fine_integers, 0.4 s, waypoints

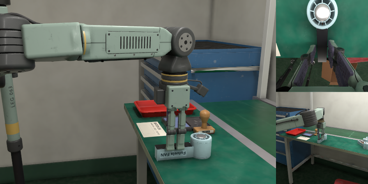R 724 201 800, 0 0 -100, 70 -71 0, 31. Camera 1022 -392 1088, -55 80 -24, 83 56 0
72355,20134,79964,29051,11943,23,3056

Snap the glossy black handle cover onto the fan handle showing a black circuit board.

72355,20133,80764,29051,11940,24,3057
